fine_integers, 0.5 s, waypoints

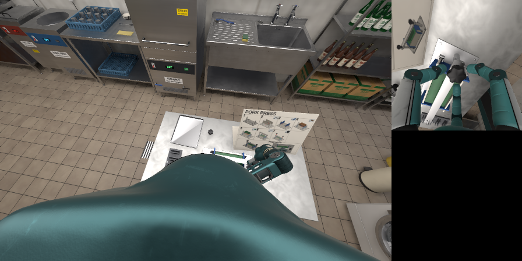R 348 -286 143, -1 0 -100, -100 9 1, 48, tips 0 -32 152, 28 16 153, -28 16 152. Base. Camera 94 12 865, 47 8 -88, 17 -99 0
34785,-28558,14271,21217,-23117,-71,4787,0,-3228,15233,2773,1601,15257,-2805,1620,15217,0,0,0

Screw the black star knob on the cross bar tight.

34932,-28725,14321,28035,-14152,-57,4828,0,-3222,15232,2874,1601,15257,-2766,1608,15213,4,0,3
